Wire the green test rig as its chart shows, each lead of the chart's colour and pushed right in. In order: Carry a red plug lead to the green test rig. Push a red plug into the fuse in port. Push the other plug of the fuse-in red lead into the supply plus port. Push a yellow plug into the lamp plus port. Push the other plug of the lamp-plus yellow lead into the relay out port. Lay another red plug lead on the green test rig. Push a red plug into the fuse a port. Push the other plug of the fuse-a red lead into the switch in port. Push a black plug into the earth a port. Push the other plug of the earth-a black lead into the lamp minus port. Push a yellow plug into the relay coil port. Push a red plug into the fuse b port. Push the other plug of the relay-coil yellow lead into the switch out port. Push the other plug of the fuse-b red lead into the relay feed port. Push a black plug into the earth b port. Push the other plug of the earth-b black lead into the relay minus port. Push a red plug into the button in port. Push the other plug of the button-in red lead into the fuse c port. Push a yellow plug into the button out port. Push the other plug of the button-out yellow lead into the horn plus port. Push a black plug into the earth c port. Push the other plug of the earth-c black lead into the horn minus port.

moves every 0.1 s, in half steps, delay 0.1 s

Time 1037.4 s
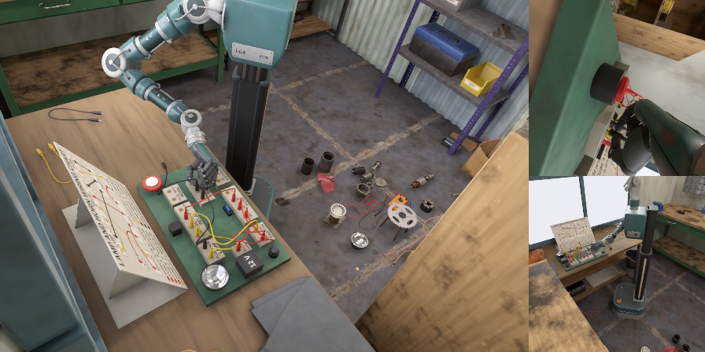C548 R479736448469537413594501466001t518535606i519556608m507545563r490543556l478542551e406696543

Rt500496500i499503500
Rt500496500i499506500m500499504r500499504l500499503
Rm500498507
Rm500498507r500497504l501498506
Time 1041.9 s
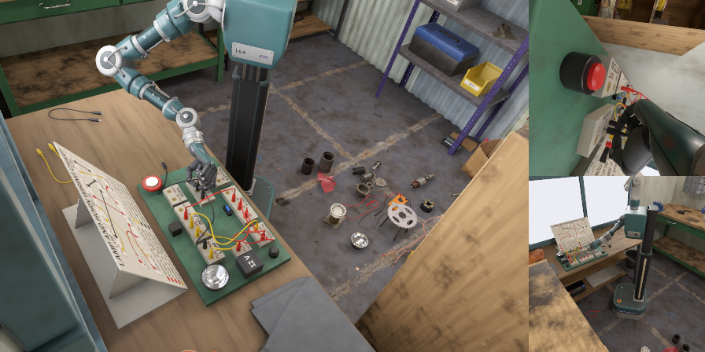C548 R479735446472550418594500467000t516536605i519556607m507545563r490543556l478542551e404691537

hold
hold
R501508504
R501510504
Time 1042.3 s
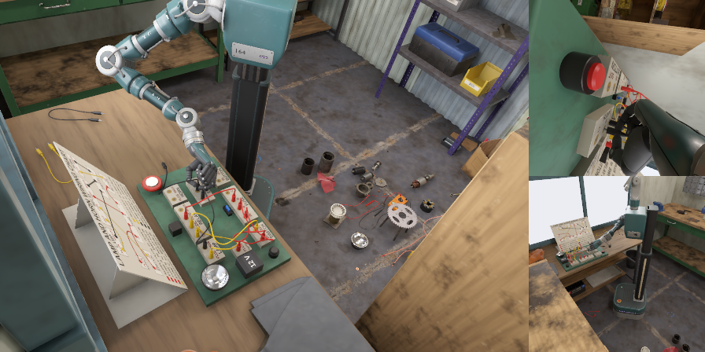C548 R479735446472550418594500467000t516536605i519556607m507545563r490543556l478542551e403691537

hold
R501510502
hold
hold
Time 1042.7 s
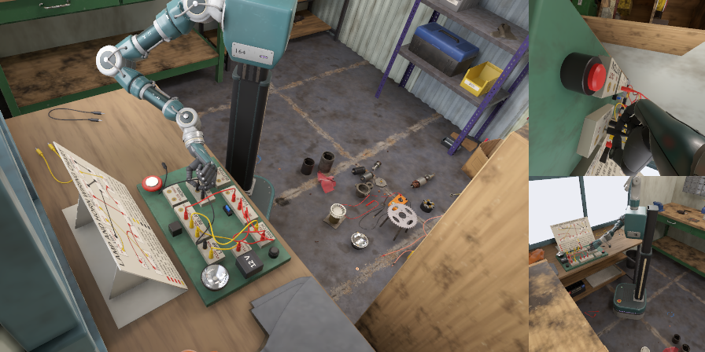C548 R479735446472550418594500467000t516536605i519556607m507545563r490543556l478542551e404691537

hold
R501512502
R499512503
R499512503
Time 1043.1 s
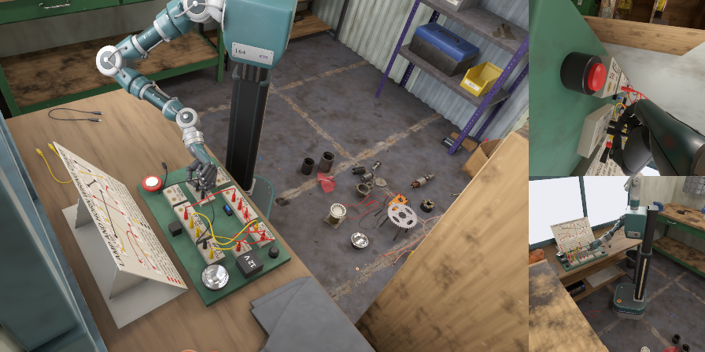C548 R479735446472550418594500467000t516536605i519556607m507545563r490543556l478542551e404691537

R499512503
hold
hold
hold
Rt505514494
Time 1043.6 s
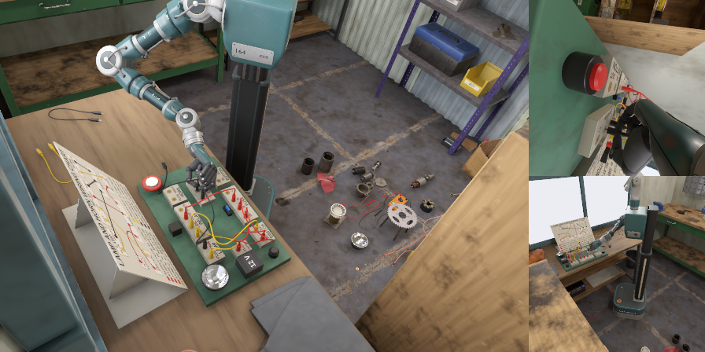C548 R479736446472550418594500467000t516536605i519556607m507545563r490543556l478542551e404691537

hold
hold
R501514502
hold
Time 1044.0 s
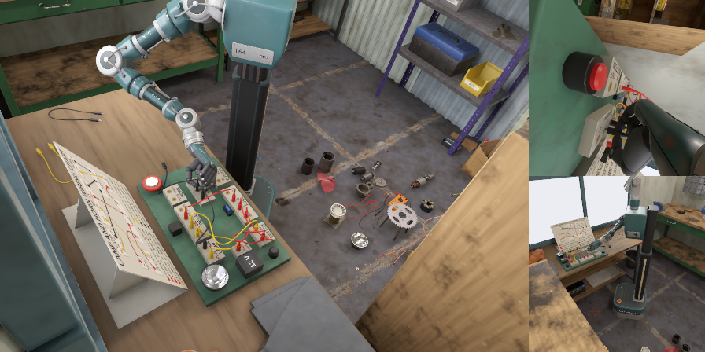C548 R479736446472550418594500467000t517536605i519556607m507545563r490543556l478542551e404691537

hold
hold
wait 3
R499514503
R499516503
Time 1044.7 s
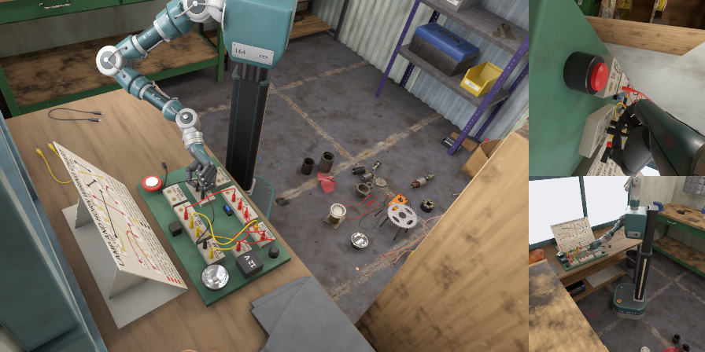C548 R479736446472550418594500467000t517536605i519556607m507545563r490543556l478542551e404691537

hold
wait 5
R501510502
R501512504
hold
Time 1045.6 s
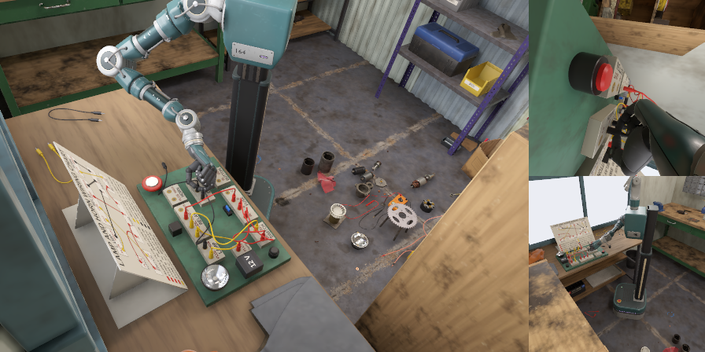C548 R479737446472550418594500467000t517535605i519556607m507545563r490543556l478542551e404692538

hold
R499512503
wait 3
R499514503
R499516504
hold
hold
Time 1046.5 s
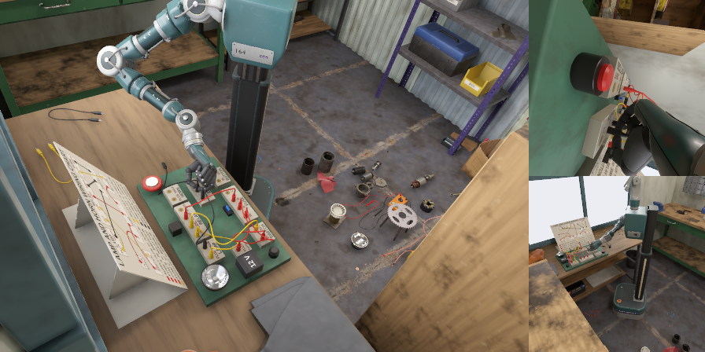C548 R479737446472550418594500467000t517536605i519556607m507545563r490543556l478542551e404692538

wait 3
R501512502t506514494
R501510502
R501508502
R501506502
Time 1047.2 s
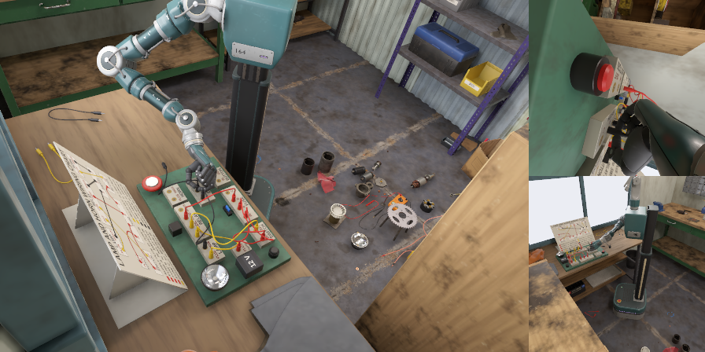C548 R479737446472550418594500467000t517535605i519555607m507545563r490543556l478542551e404692538

R501504502
R501502502
R501500502
R503498501
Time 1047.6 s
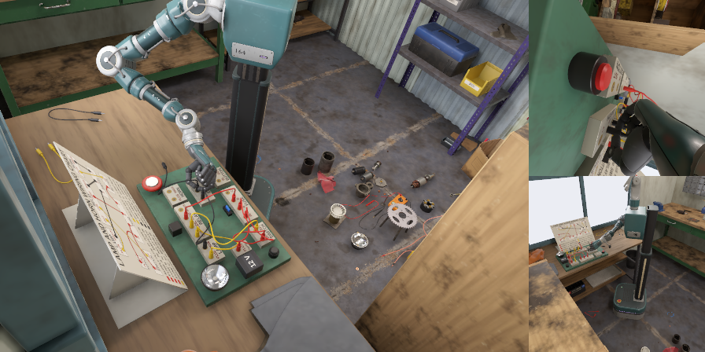C548 R478737446471550418594500467000t518535605i519555607m507545563r490543556l478542551e404692538

hold
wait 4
R503498501
R503494501
hold
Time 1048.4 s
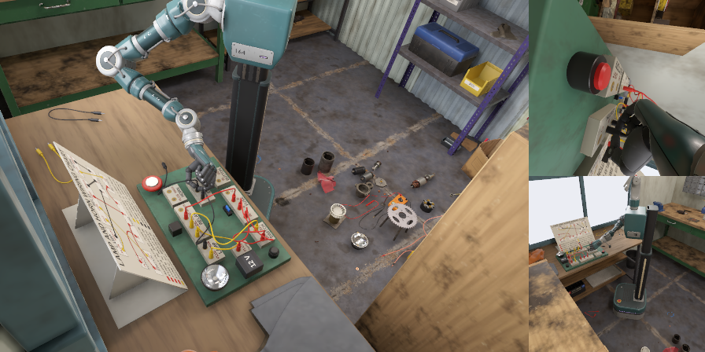C548 R478736446471550419594500467000t519535606i519555608m507545563r490543556l478542551e404691538

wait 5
Rt501514493i503485490
R503496501
hold
hold
R503494503
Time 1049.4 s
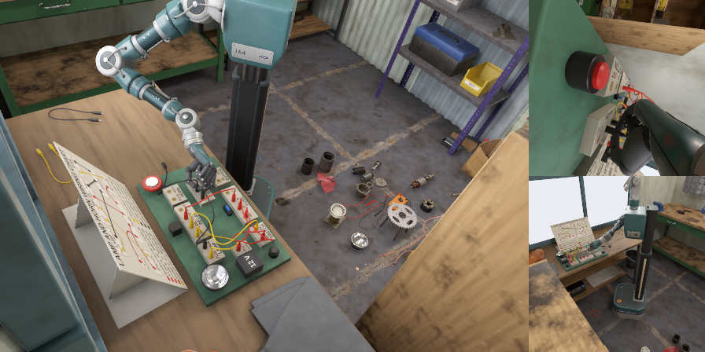C548 R478736446471550418594500467000t520535606i519555608m507545563r490543556l478542551e404691537

R503492503
hold
hold
hold
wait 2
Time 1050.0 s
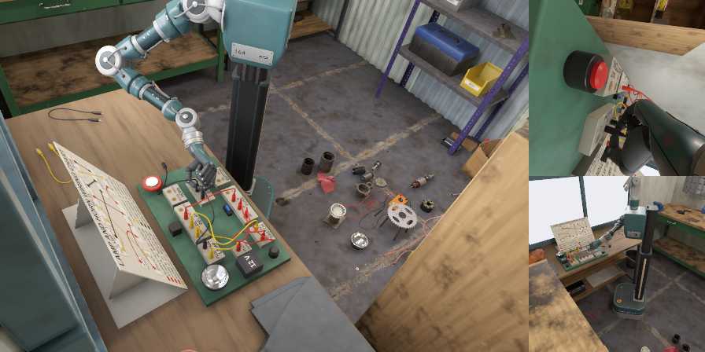C548 R478735446471550418594500467000t521535606i519555608m507545563r490543556l478542551e403691538

R503496501t500508497i502492495
R503498501t499500500i500499500
R503498501500500500500t500499500i500501500
Rt500499499i500501499
Rt500498499i500502499
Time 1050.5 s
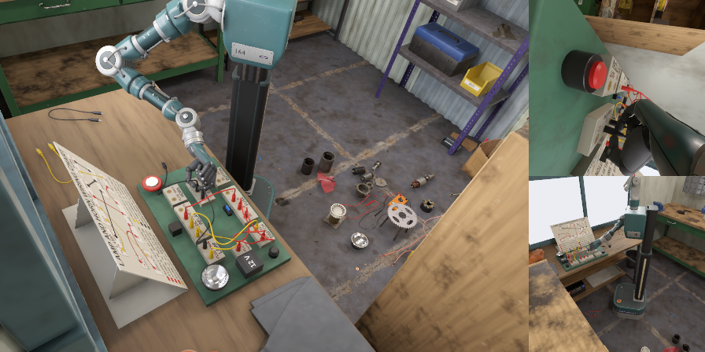C548 R479735446471550418594500467002t521533607i519556609m507545563r490543556l478542551e404691537

Rt500497499i499502499
R501502504t498494501i498508500m500499504r500498504l500499503
Rt498497500i499506500m500498507r500499504
Rt497500500m500498507r500498507l501498506
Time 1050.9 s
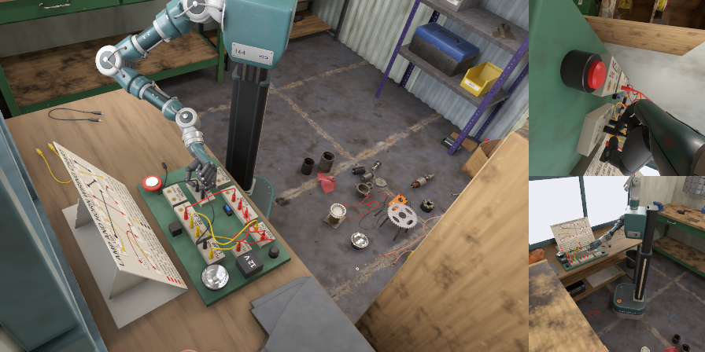C548 R479735446471550418594500467010t520528607i518562608m507544565r490542558l478541553e403691538

Rm499500506
R501502502t499502500m499501504r500500503l500500503
Rm500501503r500500502l500500502
R501502502r500500502
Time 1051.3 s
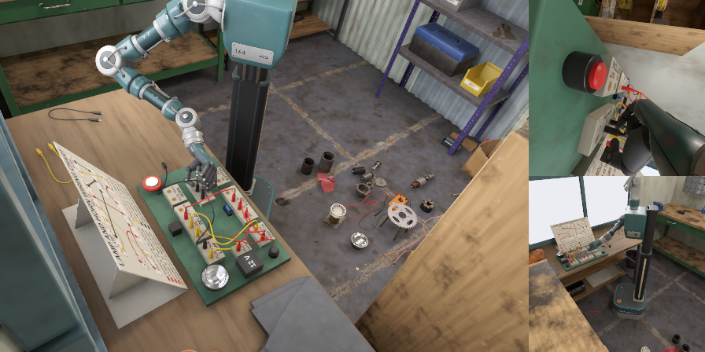C548 R478735446471550418594500467009t518529606i518564608m506543572r490541563l479540557e403691538

Rm500501502
Rr500500501l500500501
hold
Rm500500501
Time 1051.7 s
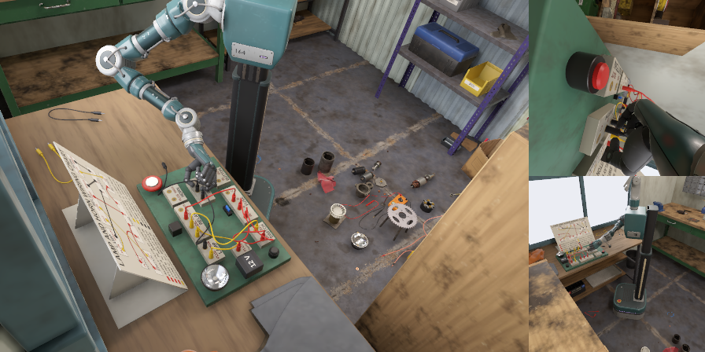C548 R478736446471550418594500467009t518530606i518564608m506544574r490541566l478539559e403691538

R503498503
R506494506m500500501
R506490513
R508484516
R506478519502498499500m500500499
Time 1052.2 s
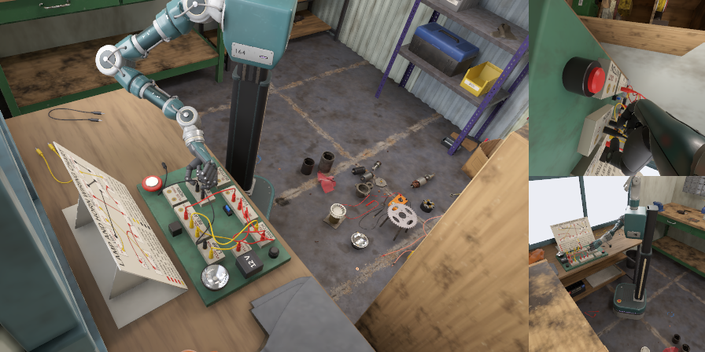C548 R479735448471550418594500467009t518530606i518564608m506544575r490541566l478539559e403691538

R507470514504494499500
R505464509506490498500
R504462505506490498500
R501466504508490497500
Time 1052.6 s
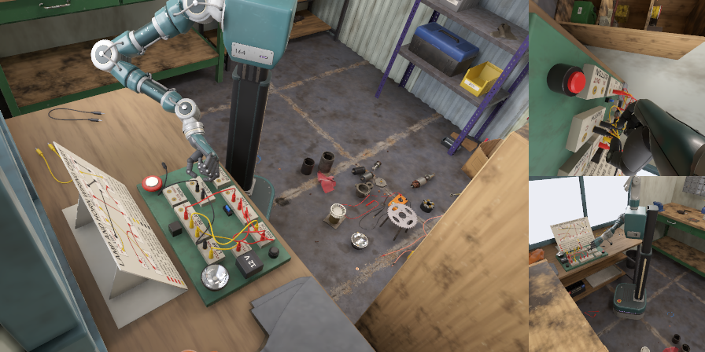C548 R480728450476553419596500472008t518530606i518564608m506544574r490541566l478539559e400687538

R503476503508488497500
R502486499508484499500
R505494496506480500500
R507496489506478500500
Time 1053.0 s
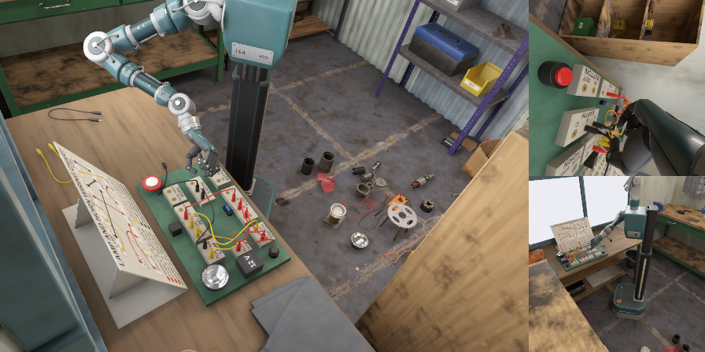C548 R480724450484557420598500481009t518530606i518564608m506544574r490541566l478539559e397680535

R511498488508478499500
R512496485508478499500
R515498482508478499500
R514498480506478500500
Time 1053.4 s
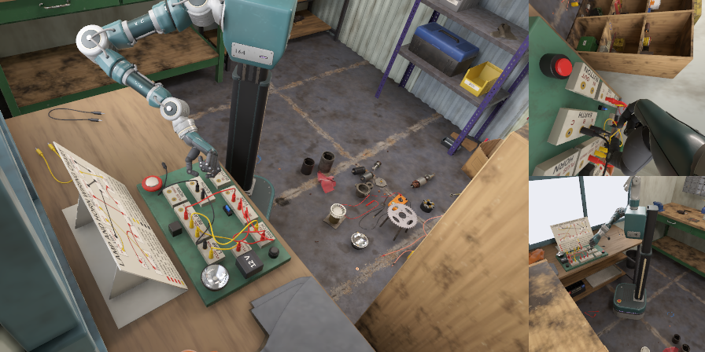C548 R483724447497561421600501497009t518530606i518564608m506544574r490541566l478539559e395672529

R514498480508478499500
R512498485508478499500
R508498487508478499500
R505504490506480500500
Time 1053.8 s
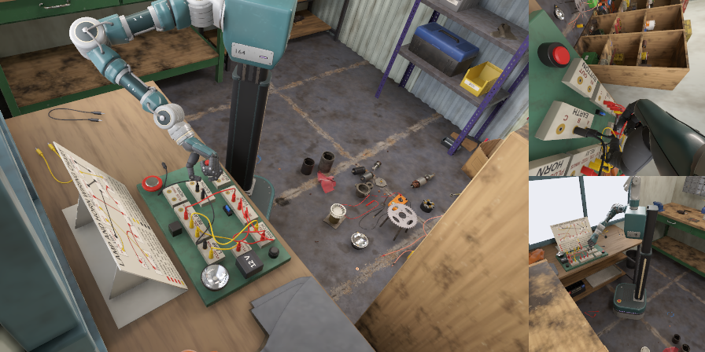C548 R486724443511566425599500514009t518530606i518564608m506544574r490541566l478539559e395656515

R501510491507484502500
R500518494505486502500
R498524494504488501500
R498526494504490501500
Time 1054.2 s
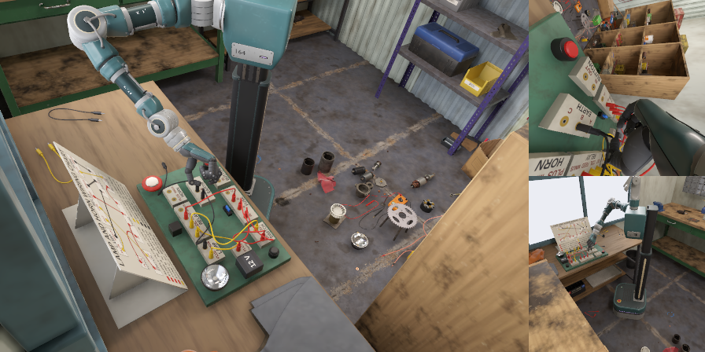C548 R485727441518568429597500524009t518530606i518564608m506544574r490541566l478539559e399646507

R499520496503492501500
R500512500
R501506504501498502500
hold
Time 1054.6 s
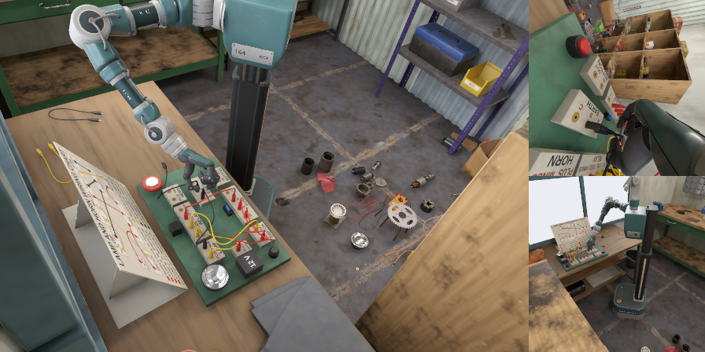C548 R485730441521569431596499528009t518530606i518564608m506544574r490541566l478539559e402642501

hold
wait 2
R504500501
hold
hold
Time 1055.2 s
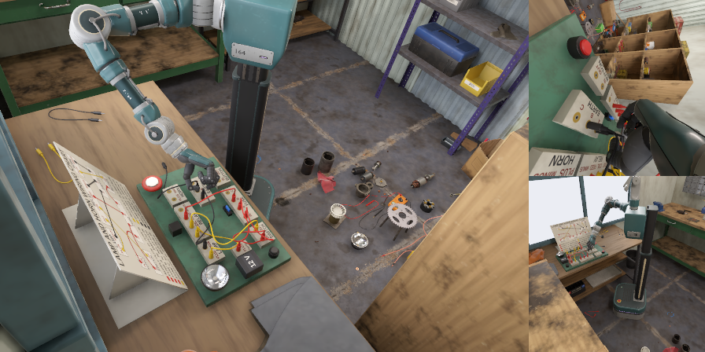C548 R485731441520569431596500528009t518530606i518564608m506544574r490541566l478539559e403641501

R503498501
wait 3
R503502501
R504506499
R504510499
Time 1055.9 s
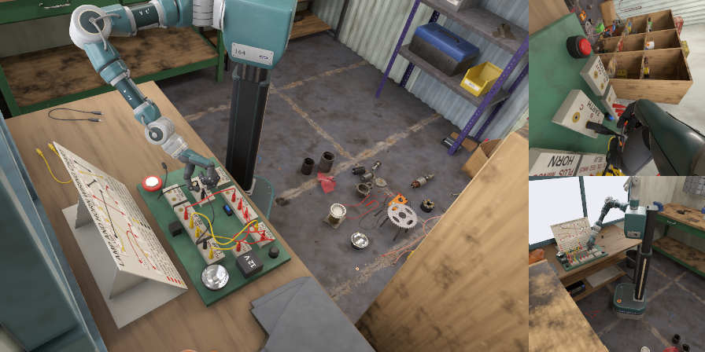C548 R485731440520569431596500528009t518530606i518564608m506544574r490541566l478539559e403642501

R504512501
R504512501
R504510499
R504510499
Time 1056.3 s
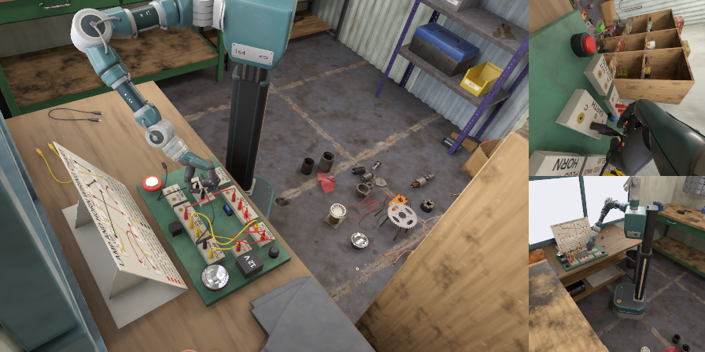C548 R485734440520570431596500528009t518530606i518564608m506544574r490541566l478539559e403644500

R504512499
R502512499
R503512501m500500501
R503510501t499499500
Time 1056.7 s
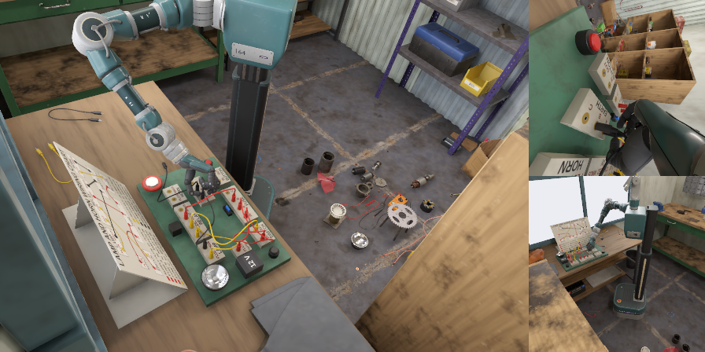C548 R486736440520569431596500528009t518530606i518564608m506544574r490541566l478539559e404646500

hold
hold
hold
Rr500499501
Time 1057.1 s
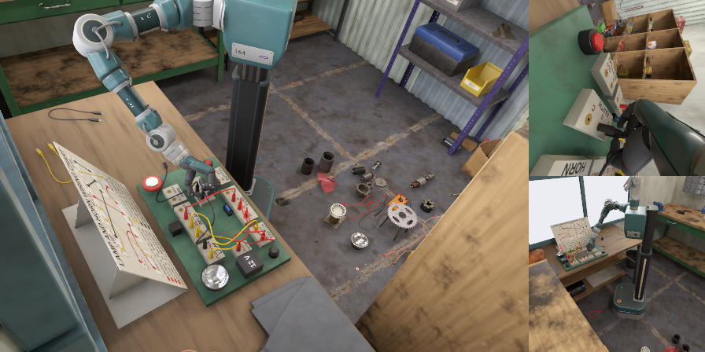C548 R486737440520569431596500528009t517529606i518564608m506544574r490541566l478539559e404647499

Rt501500500
Rt501501500
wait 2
Rt500505500i500495500
hold
Rt500499500i501495500
Ri501495500
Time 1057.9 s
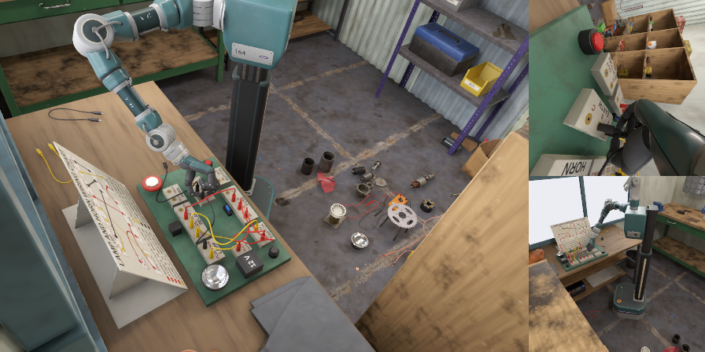C548 R486737440520569431596500528005t517532607i518561608m506544574r490540566l478539559e404647499

Ri500495500
Ri500495500
Ri500495500r500501500
Rt501504499i501497498r500501499
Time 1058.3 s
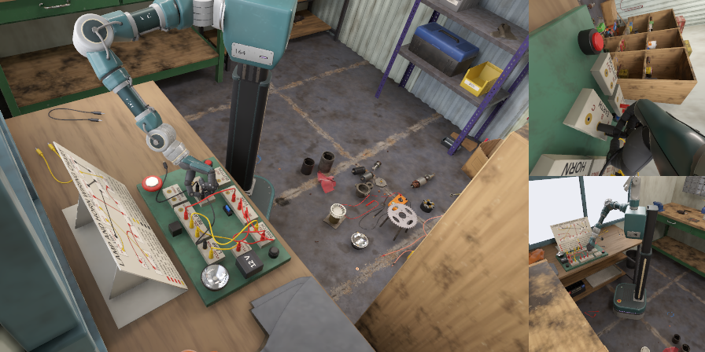C548 R486737440520570431596500528004t517530607i519555609m506544574r490540566l478539559e404647499

Rt501510496i502492495m500500497r500500498l501500498
Rt502515493i503488491r500500497
Rt501515492i502486491m500500497r500500497l501500497
Rm500500497r500500497
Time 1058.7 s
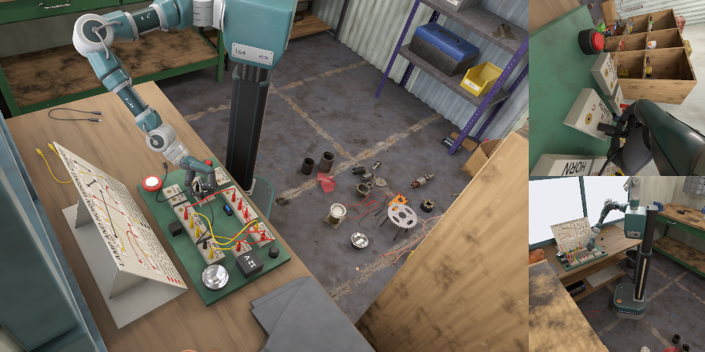C548 R486737440520570431596500528001t518533606i519554608m506544572r490540564l479540558e404647499

Rt501514493m500500497r500500497l500500498
Rm500500497r500500497l500500498
Ri502485491m500500497r500500497l500500498
hold
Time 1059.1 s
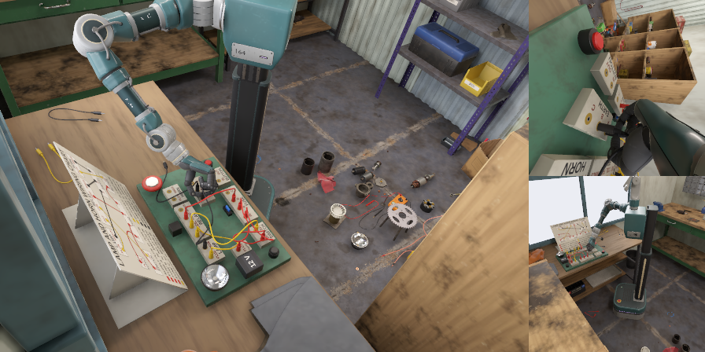C548 R486737439520569431596500528001t518534606i520555608m506545570r490540560l479540555e404647499

Rm500500497r500501497l500501498
hold
Rt502514492m500500497l500501498
hold
Rt502515492i503484490m500500497r499501499l500501499
R503502501
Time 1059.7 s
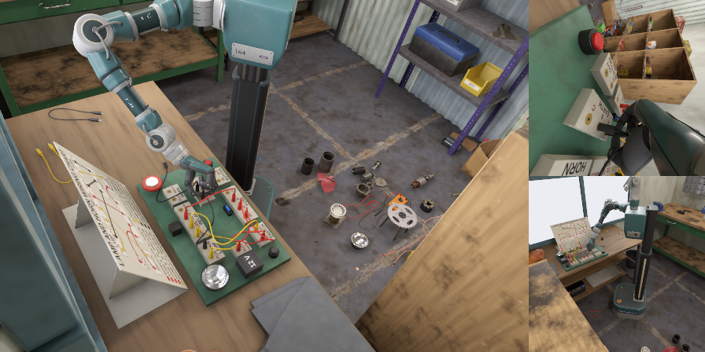C548 R486737440520570431596500528001t518534606i519555608m506545565r490541557l479541552e404647499

Ri503483489m500500498r500502499
Rt502516491
hold
hold
hold
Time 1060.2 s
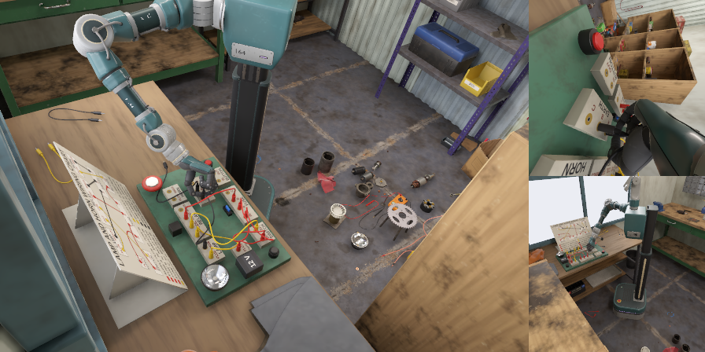C548 R486737440521569431596500528001t518534606i519554608m506545563r490543556l478542551e404647499

hold
hold
R503504501
R503506501
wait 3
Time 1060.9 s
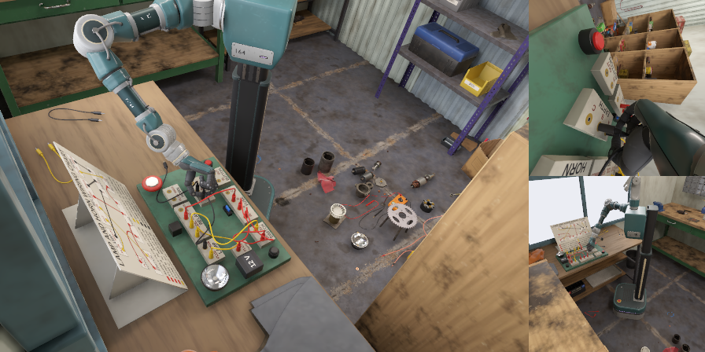C548 R486737440521569431596500528001t517534606i519555608m506545563r490543556l478542551e404647499

hold
hold
R503508501
R503510501
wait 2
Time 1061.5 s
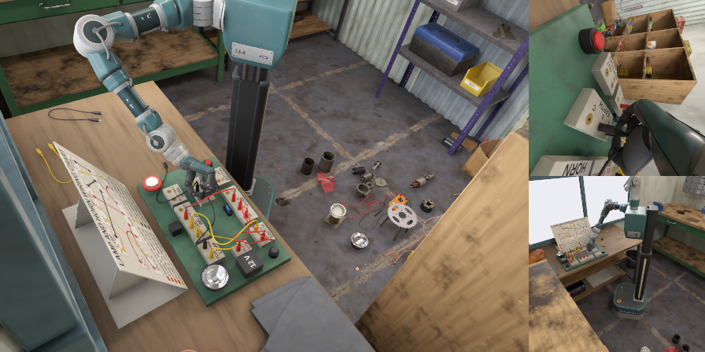C548 R486737439521569431596500528000t517534606i519554608m506545563r490543556l478542551e404647499

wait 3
R501512502
R501514502
hold
hold
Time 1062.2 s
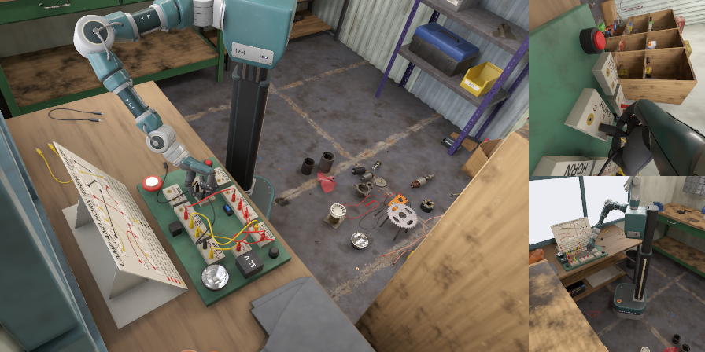C548 R486737439521569431596500528000t516535606i519554608m506545563r490543556l478542551e404648499

hold
hold
hold
R501512502
R501514502
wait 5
R501516502
hold
R501516504
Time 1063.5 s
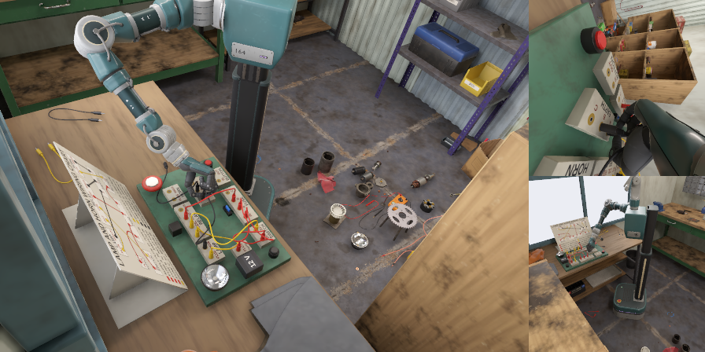C548 R486738439521569431596500528000t516535605i519555608m506545563r490543556l478542551e404648499

R501516504
hold
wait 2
R501516504
R499518504
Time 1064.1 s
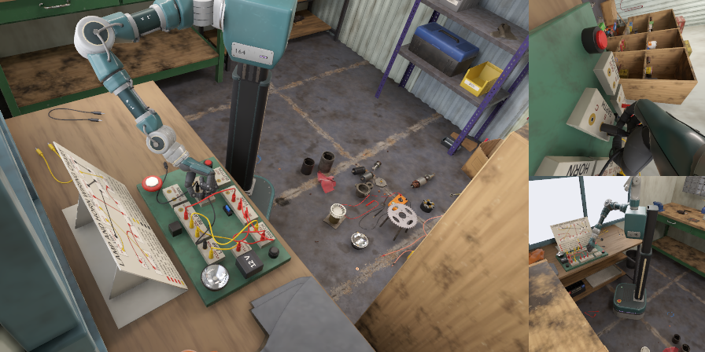C548 R486738439521569431596500528000t516535605i519554608m506545563r490543556l478542551e404648499

hold
hold
hold
hold
hold
R499518503
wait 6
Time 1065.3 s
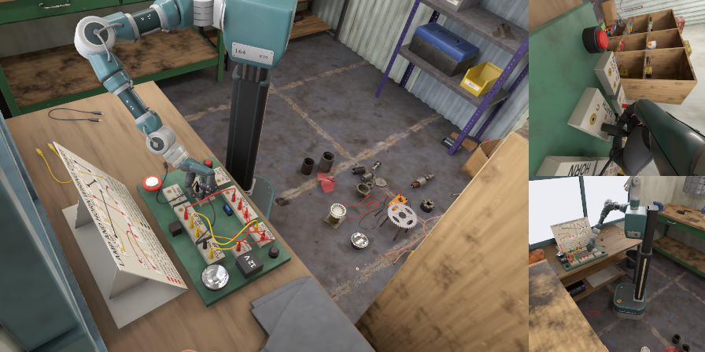C548 R486738439521569431596500529000t515535605i519555608m506546563r490543556l478542551e405648499

R499516504
R499514504
R499512504
R498510505
R498506505
R497504503
R499502503
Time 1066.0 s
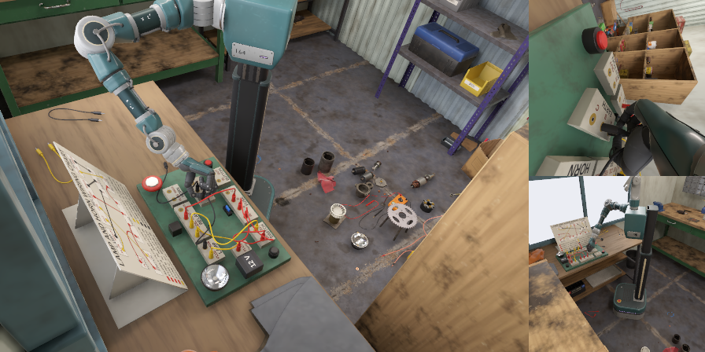C548 R486738439521569431596500529000t516535605i519555608m506545563r490543556l478542551e404648499

R499500504
R499498504
R501496502
hold
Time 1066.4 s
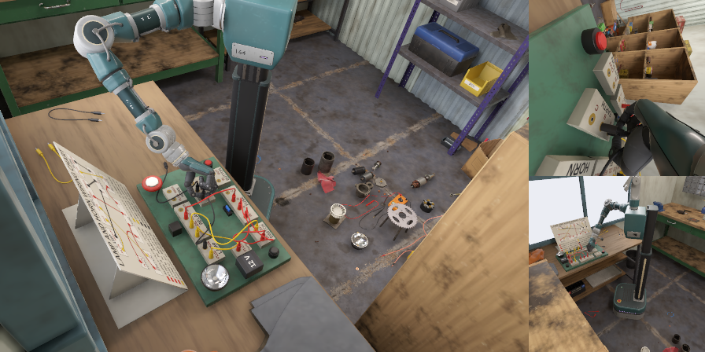C548 R486738440521570431596500528000t517535606i519555609m506545563r490543556l478542551e404648499

hold
hold
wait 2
R501496502
R501494502
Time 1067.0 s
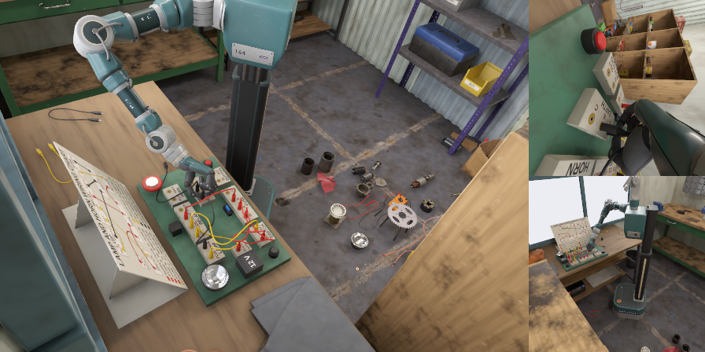C548 R486738439520570431596500528000t517535606i519555609m506545563r490543556l478542551e404648499

hold
hold
hold
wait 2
R501492502
